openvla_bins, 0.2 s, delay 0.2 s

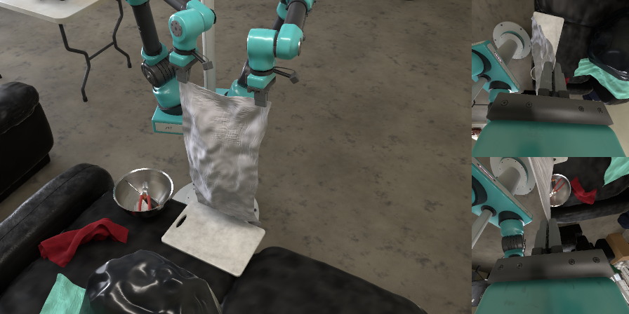R -176 -264 1465, -12 72 68, -46 56 -69, 2. L 80 -173 1369, 3 79 61, -46 55 -69, 2. Camera 2057, 1 -73 -69

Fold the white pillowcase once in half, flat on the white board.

128 128 128 128 128 128 0 128 128 128 128 128 128 0
